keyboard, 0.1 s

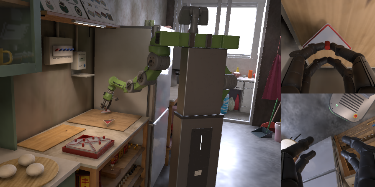R 377 507 1881, 0 100 0, -72 0 -69, 60, tips 18 -38 147, 18 37 147, -18 37 147, -18 -38 147. L -286 560 2053, -32 94 12, -35 0 -94, 7, tips 19 9 146, 18 -14 146, -18 -6 146, -18 4 146. Base. Camera 616, 1 20 98, 100 -5 0

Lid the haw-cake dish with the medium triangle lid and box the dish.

L> d3 r7 s11 e6 x7 thumb 0 -2 -2 index 0 3 -3 middle 0 3 -3 ring 0 -3 -3
